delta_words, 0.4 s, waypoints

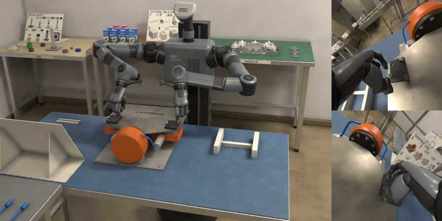R -262 847 1839, -1 100 3, -45 2 -89, 8, tips 17 29 107, 25 64 109, 6 44 71, -13 42 62. L 39 845 1764, -1 100 0, -12 0 99, 13, tips 17 -26 108, 26 -67 109, 6 -43 75, -13 -40 67. Base. Camera 990, -1 41 91, 100 3 0

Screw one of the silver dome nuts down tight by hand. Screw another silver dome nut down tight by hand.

R up 1 away 1 ccw 43 tipright 1 open 1t501500500i500500500m500500503r500499504 L right 1 up 2 away 1 ccw 40 close 4t501497500i500503500m500500500r500500501 B500500499
